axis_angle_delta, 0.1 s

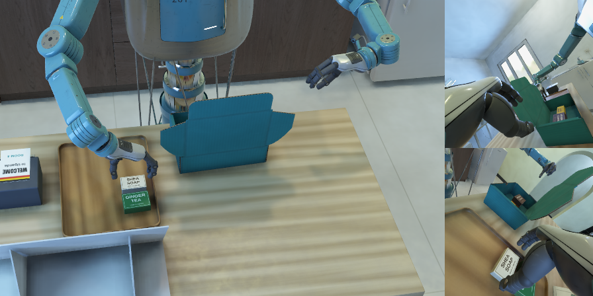R 553 -251 858, 0 0 -100, 4 100 0, 77, tips 15 1 124, 22 93 125, 4 93 126. L 456 275 1008, 4 -71 -71, -38 64 -67, 47, tips 15 -15 125, 21 -78 126, 4 -78 125. Base. Camera 1735 -355 2222, -66 19 -73, 23 97 5

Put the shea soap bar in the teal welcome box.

right position: 0.0 0.0 -1.7; rotation: -0.25 -0.15 0.96 0.5; gripper: 7.7; thumb: 0.0 -0.1 0.0; index: 0.0 0.0 0.0; middle: 0.0 0.0 0.0
left position: 0.0 0.0 0.0; gripper: 4.7; thumb: 0.0 0.0 0.0; index: 0.0 0.0 0.0
base: 0.0 0.0 0.0
